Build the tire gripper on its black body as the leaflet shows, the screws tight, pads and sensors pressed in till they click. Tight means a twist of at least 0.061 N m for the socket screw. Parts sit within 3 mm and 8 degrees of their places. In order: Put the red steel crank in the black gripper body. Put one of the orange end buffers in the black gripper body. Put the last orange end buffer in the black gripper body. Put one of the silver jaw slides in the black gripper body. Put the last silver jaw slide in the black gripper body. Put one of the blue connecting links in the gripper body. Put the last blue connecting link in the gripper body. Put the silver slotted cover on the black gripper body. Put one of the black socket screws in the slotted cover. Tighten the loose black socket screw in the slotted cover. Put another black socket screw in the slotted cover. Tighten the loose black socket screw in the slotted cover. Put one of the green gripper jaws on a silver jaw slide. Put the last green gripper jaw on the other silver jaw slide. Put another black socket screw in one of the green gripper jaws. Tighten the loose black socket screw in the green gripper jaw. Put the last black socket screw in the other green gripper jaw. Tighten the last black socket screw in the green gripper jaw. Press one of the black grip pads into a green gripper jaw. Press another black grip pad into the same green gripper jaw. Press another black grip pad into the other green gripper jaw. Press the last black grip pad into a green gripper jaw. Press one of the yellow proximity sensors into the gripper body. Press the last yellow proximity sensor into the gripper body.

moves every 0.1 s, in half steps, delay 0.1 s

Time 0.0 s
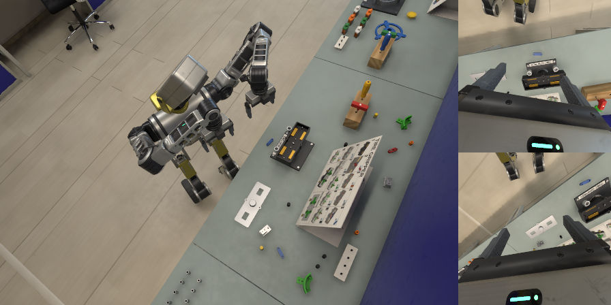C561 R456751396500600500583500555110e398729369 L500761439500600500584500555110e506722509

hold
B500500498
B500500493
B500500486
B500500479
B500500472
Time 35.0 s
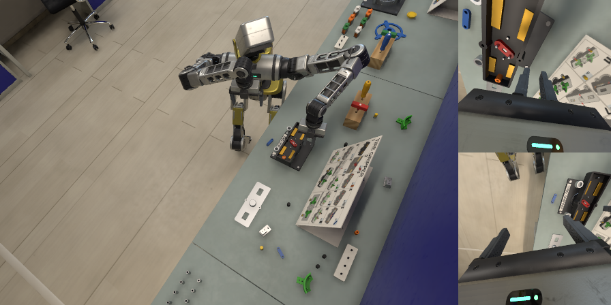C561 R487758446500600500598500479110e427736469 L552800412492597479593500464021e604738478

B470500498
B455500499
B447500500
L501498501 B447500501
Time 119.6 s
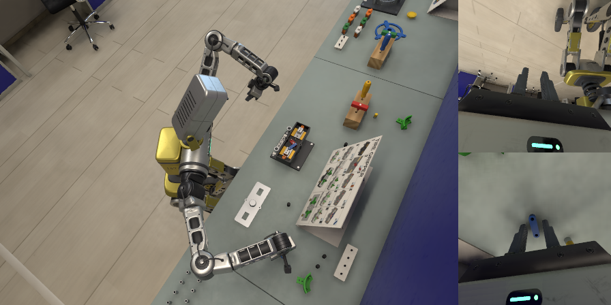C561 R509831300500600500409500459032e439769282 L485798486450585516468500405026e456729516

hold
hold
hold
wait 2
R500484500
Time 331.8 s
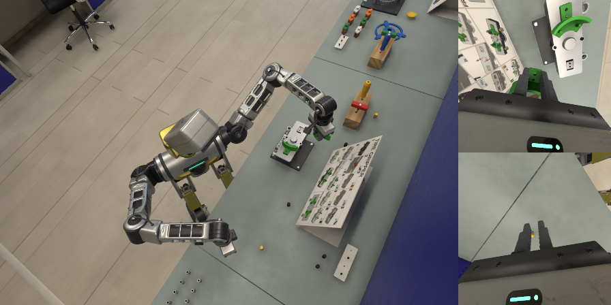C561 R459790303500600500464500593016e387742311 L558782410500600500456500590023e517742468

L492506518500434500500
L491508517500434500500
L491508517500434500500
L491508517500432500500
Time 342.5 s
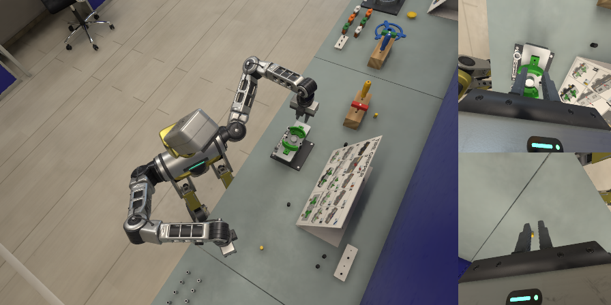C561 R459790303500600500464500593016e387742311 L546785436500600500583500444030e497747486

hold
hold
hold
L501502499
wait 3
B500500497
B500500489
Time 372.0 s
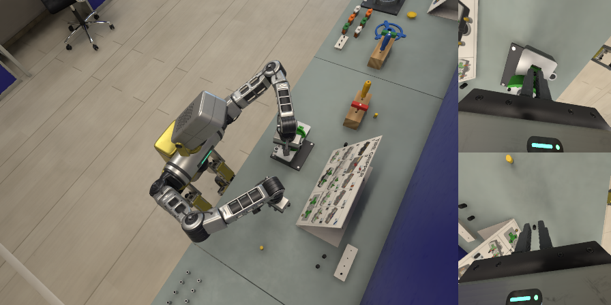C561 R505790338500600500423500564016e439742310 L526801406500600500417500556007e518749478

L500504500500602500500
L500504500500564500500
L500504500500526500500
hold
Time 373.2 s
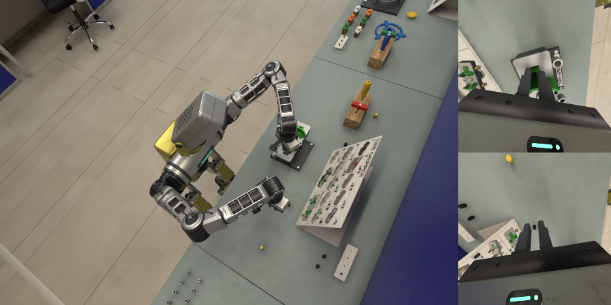C561 R505790338500600500423500564016e439742310 L526799406500600500454500589016e518748478

L500462500500454500500e494486497
L500486500500416500500e496490498
L500500500501396501500e494488500
L500500500500392500500
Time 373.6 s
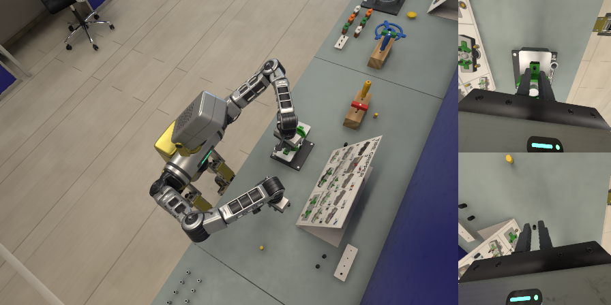C561 R505790338500600500423500564016e439742310 L525794406500600500416500554016e517745477

L500500500500390500500
L500500500500390500500e493486501
L500500500500392500500
L500500500500392500500
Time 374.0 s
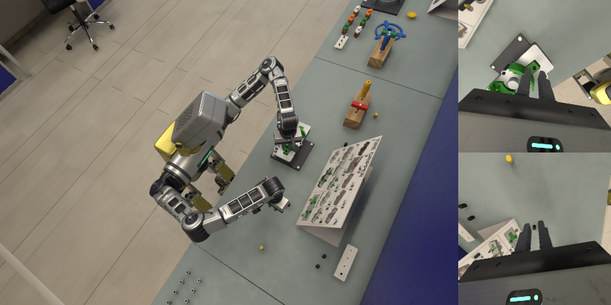C561 R505790338500600500423500564016e439742310 L526794406500600500403500477016e515741477

L500500500500392500500e490484501
L500500500500392500500
L501500501500392500500
L500500500500390500500e487482498
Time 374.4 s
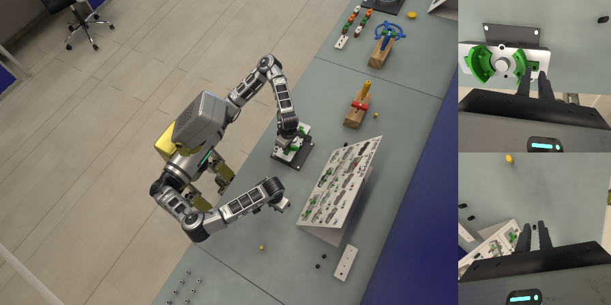C561 R505790338500600500423500564016e439742310 L526794406500600500449500414016e512737477

L500500500500390500500
L500500500500392500500
L500500500501392499500e486478494
L500500500501392499500
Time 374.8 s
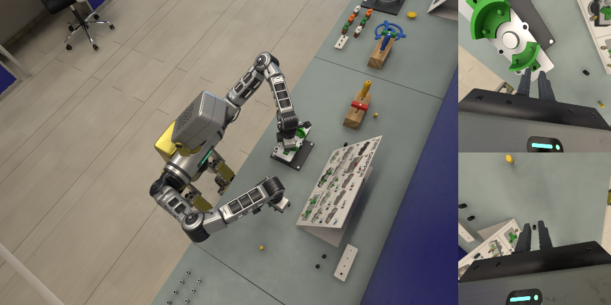C561 R505790338500600500423500564016e439742310 L526794406500600500526500404016e509733476

L500500500500392500500
L500500500500392500500e482474492
L500500500500392500500
L500500500500398500500
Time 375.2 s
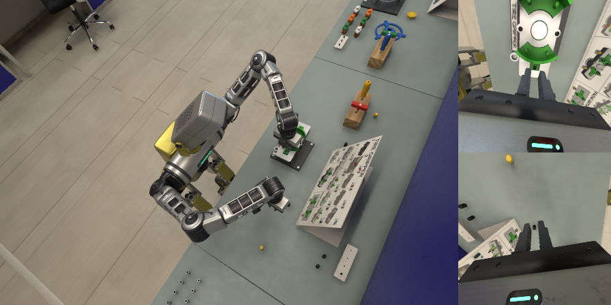C561 R505790338500600500423500564016e439742310 L526795406500600500588500452016e505727474

L500500500500436500500
L500500500500476500500
hold
hold
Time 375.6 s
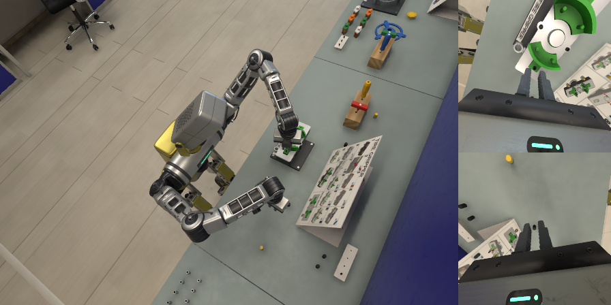C561 R505790338500600500423500564016e439742310 L526795406500600500598500479016e503724473

hold
L500524500
L500544500e516516499
L500536500e514514501
L500516500e506506500
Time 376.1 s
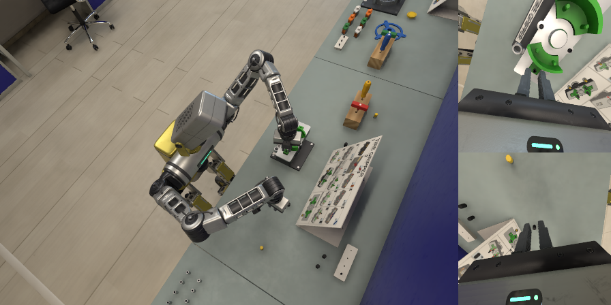C561 R505790338500600500423500564016e439742310 L525800406500600500598500479016e505727472

hold
L500502500
L500500500500500500484
hold
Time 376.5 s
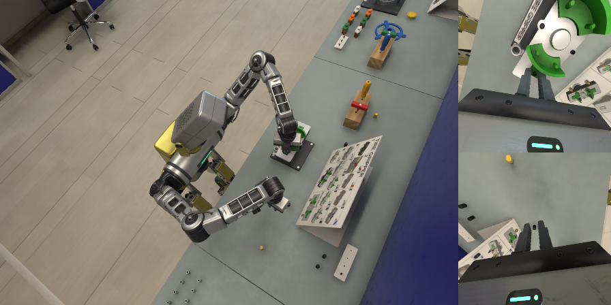C561 R505790338500600500423500564016e439742310 L526801406500600500598500479016e505727472

hold
hold
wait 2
L500500500500544500500
L501500499500590500500
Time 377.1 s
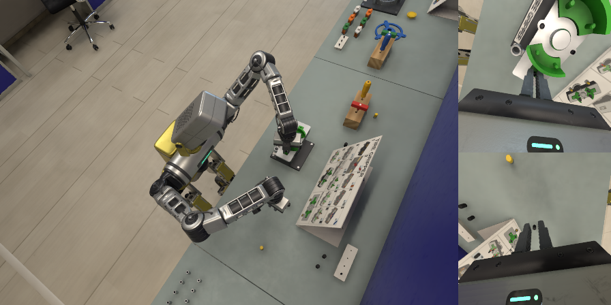C561 R505790338500600500423500564016e439742310 L526801406500600500597500476007e506727473

L501500499500608500500
L500500500499608501500e521532514
L500500500500608500500
L500500500500608500500
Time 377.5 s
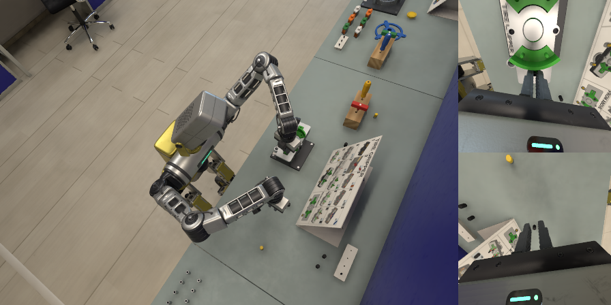C561 R505790338500600500423500564016e439742310 L526801406500600500551500414007e510733475

L499500499500608500500e518526508
L500500500500608500500
L500500500500608500500
L500500500500610500500
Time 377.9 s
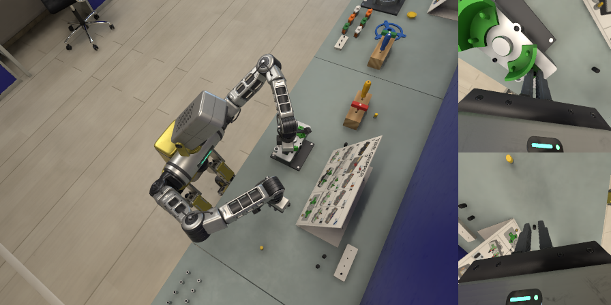C561 R505790338500600500423500564016e439742310 L526801406500600500465500406007e513738476

L500500500500610500500e513524505
L500500500500608500500
L500500500500608500500
L500500500500608500500
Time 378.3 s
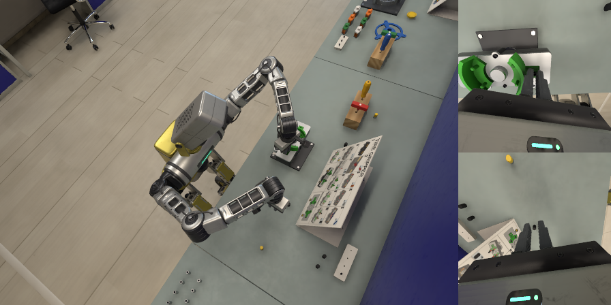C561 R505790338500600500423500564016e439742310 L526801406500600500412500452007e515742477

L500500500500608500500e510520502
L500500500500608500500
L500500500500610500500
L500500500500610500500
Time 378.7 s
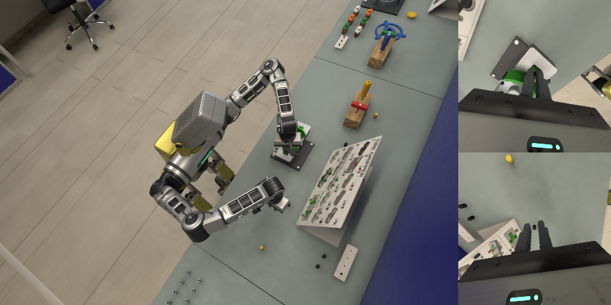C561 R505790338500600500423500564016e439742310 L526801406500600500404500529007e517745478

L500500500500608500500e508518500
L500500500500600500500
L500500500500564500500
L500500500500524500500
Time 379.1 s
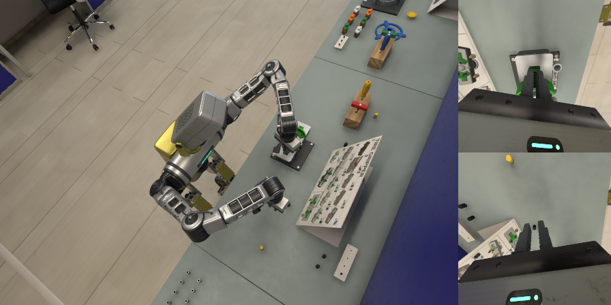C561 R505790338500600500423500564016e439742310 L526801406500600500450500586007e518748478

hold
hold
L500500500500500500514
L500500500500500500509
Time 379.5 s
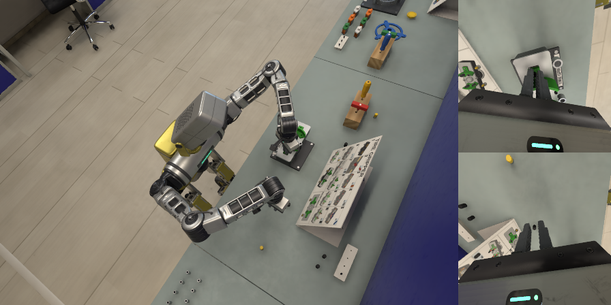C561 R505790338500600500423500564016e439742310 L526801406500600500454500589010e518748478

L500496500
L500474500
L499454499500492500500
L499464499500456500500
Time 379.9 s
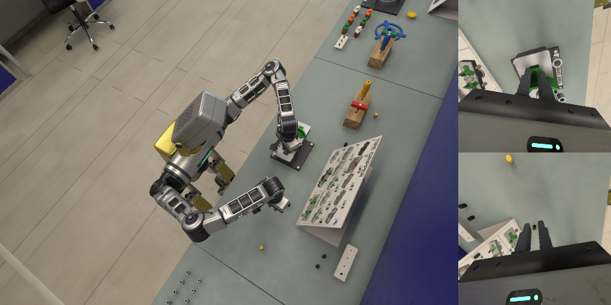C561 R505790338500600500423500564016e439742310 L526798406500600500453500588016e517746477

L500486500500416500500e494488500
L501498501500396500500e496490501
L500500500500392500500
L500500500500392500500
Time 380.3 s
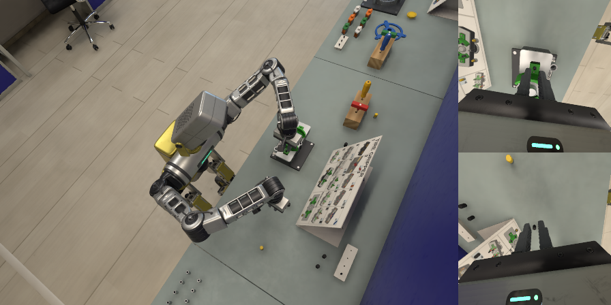C561 R505790338500600500423500564016e439742310 L526795406500600500411500546016e516743477

L500500500500390500500e492486500
L500500500500390500500
L500500500500392500500
L500500500500392500500e490484498
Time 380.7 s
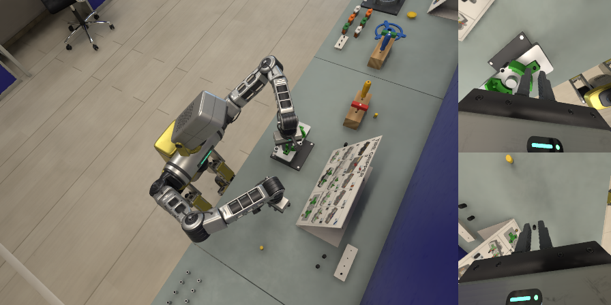C561 R505790338500600500423500564016e439742310 L526795406500600500405500467016e514739477

L500500500500392500500
L500500500500392500500
L500500500500392500500e486480497
L500500500500390500500
